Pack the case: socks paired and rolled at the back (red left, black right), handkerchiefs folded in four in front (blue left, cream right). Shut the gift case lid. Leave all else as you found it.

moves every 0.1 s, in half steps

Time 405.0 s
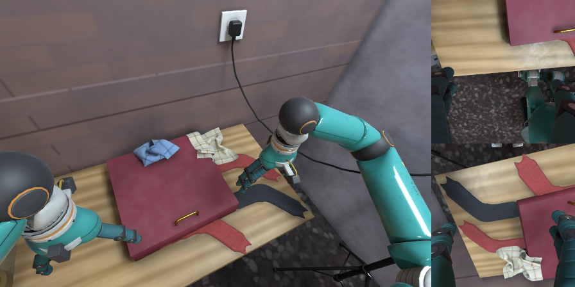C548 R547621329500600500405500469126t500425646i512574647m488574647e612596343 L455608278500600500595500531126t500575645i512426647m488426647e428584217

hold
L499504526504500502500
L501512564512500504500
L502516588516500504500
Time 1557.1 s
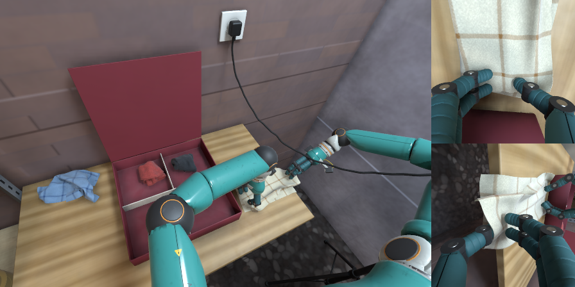C548 R591671367431564465444423470005t500488645i512510646m488510647e670599333 L544671342499600503545503411028t500523646i512478647m488478647e488603292

R540502519500500496500t500496500i500504500m500504500
R524510513t500489500i500511500m500511500
R508518504502500498500t500496500i500504500m500504500
R498524500502500498500t500489500i500511500m500512500 Lt500504501
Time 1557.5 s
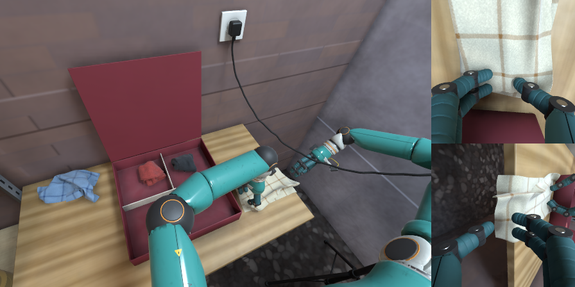C548 R598672370433565465442424470026t500478645i512521646m488521647e670599333 L544671342499600503545503411028t500523646i512478647m488478647e488603292

R494524496t500496500i500504500m500504500
R490522494500500498500t500489500i500511500m500511500
R486518494t500496500i500504500m500504500
R482512492t500489500i500511500m500511500 Lt500503501
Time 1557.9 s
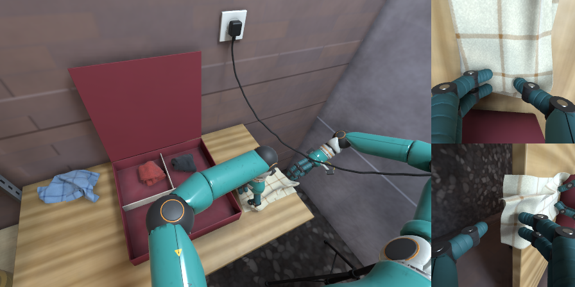C548 R596677369433566466441425470042t500470645i512528646m488529647e670602334 L544671342499600503545503411028t500523646i512478647m488478647e488603292

R478506488
R470504483i500507500
R464502481
R460500481
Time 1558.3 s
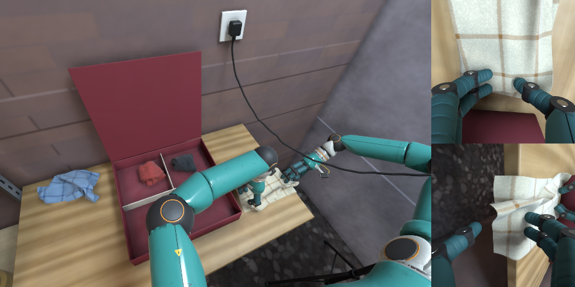C548 R590678365434566466441425469059t500461645i512537646m488537647e669603335 L544671342499600503545503411028t500523645i512478647m488478647e488603292

R462494481
R476478487
R490462498
R498454502
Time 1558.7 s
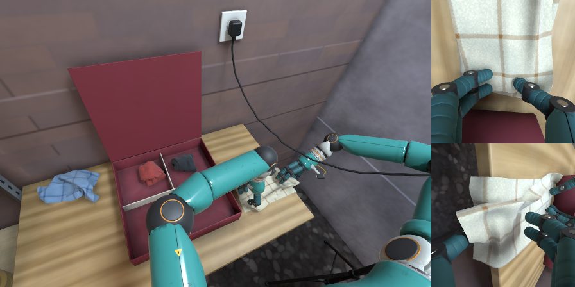C548 R584674363434567466441425469059t500461645i512538646m488537647e669601334 L544671342499600503545503411028t500523645i512478647m488478647e488603292

R500456500
R500474500
R500492500500500500500
hold
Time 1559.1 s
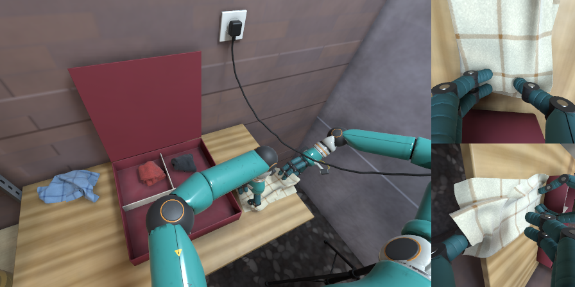C548 R584668363434567466441425469059t500461645i512538646m488537647e670598333 L544671342499600503545503411028t500523645i512478647m488478647e488603292

hold
hold
R502502502
R504504504t500504500i500497500m500497500
R506506506t500503500
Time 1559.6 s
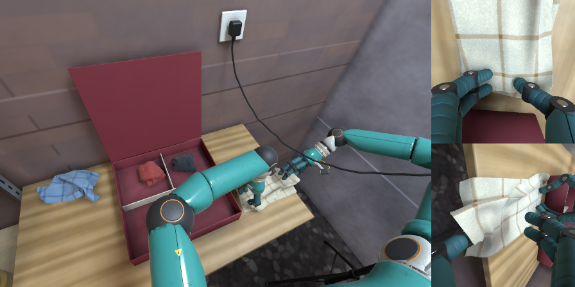C548 R585668363434567466441425469059t500462645i512537646m488537647e670598333 L544671342499600503545503411028t500523645i512478647m488478647e488603292

R506506504t500509500i500495500m500495500
R506504502500500502500t500505500i500495500m500495500
R504504502t500508500i500492500m500491500
R504506504498500502500t500505500i500495500m500495500
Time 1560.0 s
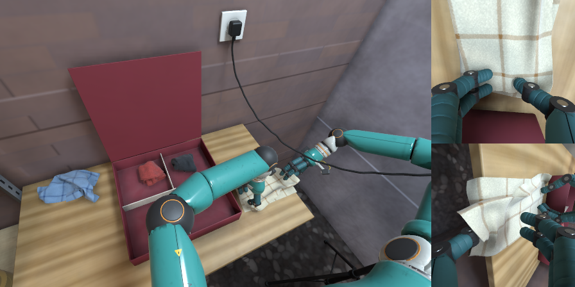C548 R586669364433566466442425469042t500470645i512530647m488529647e670598333 L544671342499600503545503411028t500523645i512478647m488478647e488603292

R506506504t500505500i500492500m500492500
R506506504t500505500i500495500
R504506502500500502500t500508500i500492500m500495500
R504506502t500504500i500495500m500495500
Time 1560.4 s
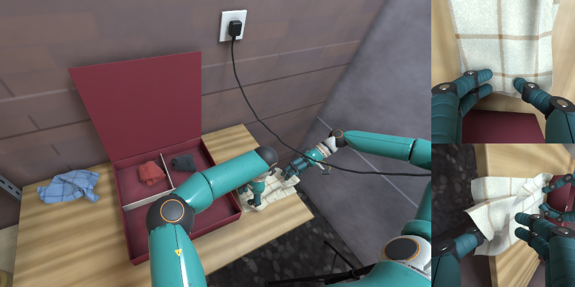C548 R587670364432565465443424470030t500476645i512524647m488524647e670599333 L544671342499600503545503411028t500523645i512478647m488478647e488603292

R506506502498500502500t500505500i500495500m500495500
R504506502496500504500t500504500i500495500m500495500
R504506504498500504500t500504500i500495500m500495500
R504506504498500504500t500504500i500495500m500495500
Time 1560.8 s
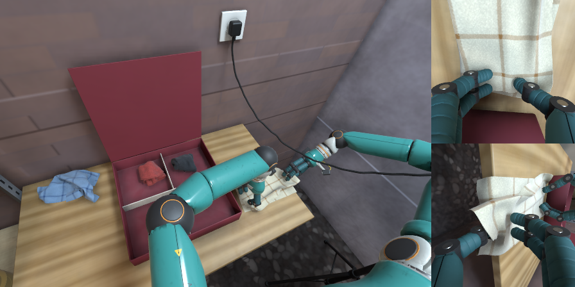C548 R588671365430562464445422471018t500482645i512517647m488517647e670600334 L544671342499600503545503411028t500523645i512478647m488478647e488603292

R504506504498500506500t500504500i500495500m500495500
R504506504496500508500t500504500i500495500m500495500
R506506502496500508500t500504500i500495500m500495500
R504504502498500506500t500504500i500495500m500495500
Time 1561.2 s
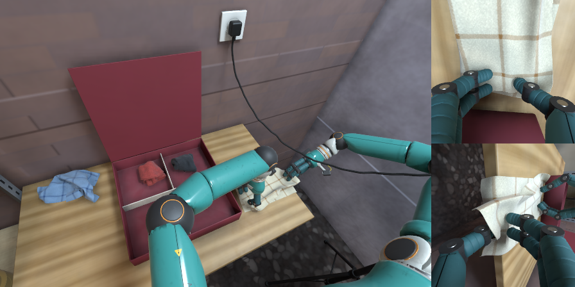C548 R589672365428558463449419473009t500486645i512512647m488512647e670602334 L544671342499600503545503411028t500523645i512478647m488478647e488603292

R500502502t500504500i500495500m500494500
Rt500505500i500495500m500494500
Rt500505500i500495500m500494500
Rt500505500i500495500m500494500
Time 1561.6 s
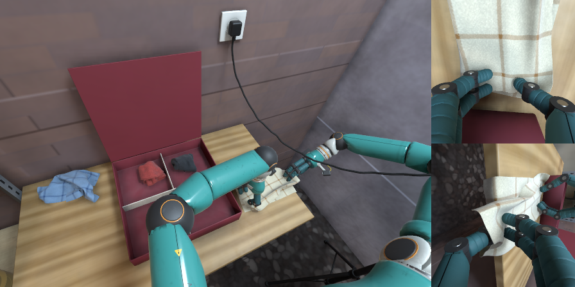C548 R589672366427557463450418473000t500492646i512506647m488506647e670603334 L544671342499600503545503411028t500523645i512478647m488478647e488603292

Rt500505500i500494500m500494499
Rt500506500
Rt500503499i500497499m500496498
Rt500508497i500493497m500491497
Rt500512494i500490495m500487495
Rt500514493i500488494m500486494
hold
Ri500489495
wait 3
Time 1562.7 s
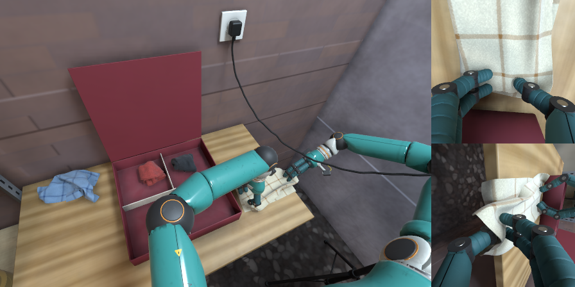C548 R589672366427557463450418473000t500493646i512503647m488505648e670603334 L544671342499600503545503411028t500523645i512478647m488478647e488603292

R500502500500500498500 L498506500
R500500500504500490500 L498496500t500502501
R498496500508500484500 L500484498
R498494500510500480500 L502474498t500501500
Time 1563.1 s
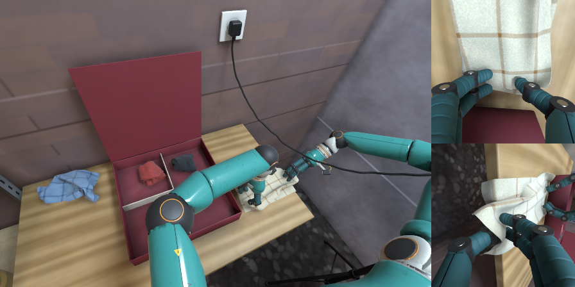C548 R589672366431563465445422471000t500493646i512503647m488505648e670601334 L544669341499600503545503411030t500525646i512478647m488478647e488602292

R500494498510500480500 L500468500t500499500
R500490500508500484500 L490458498504500502500t500498499e490470494
R502486502504500488500 L482446496506500502500e480458488
R502482504504502490500 L480438496506500502500
